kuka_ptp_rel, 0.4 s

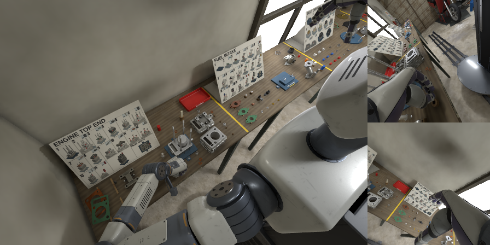R joints 51 121 4 122 126 -89 29, 275 -358 622, 0 0 -100, 100 0 0, 96, tips 15 -12 123, 21 106 124, 4 106 125, -13 107 122, -28 104 102. L joints 32 71 -73 120 85 -40 -54, 318 210 71, 0 0 -100, -4 100 0, 3, tips 15 -36 124, 23 -53 125, 6 -56 126, -10 -41 58, -22 -42 52. Torso joints 829. Base. Camera 87 344 950, 44 -31 -84, -58 -82 0

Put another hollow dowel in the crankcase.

L: PTP_REL {A1 6.49, A2 2.35, A3 5.13, A4 6.78, A5 4.69, A6 -8.79, A7 5.15}
L: GRIP(0.0)
L: SET_ring({ring_x 0.4, ring_y -1.1, ring_z -1.2})
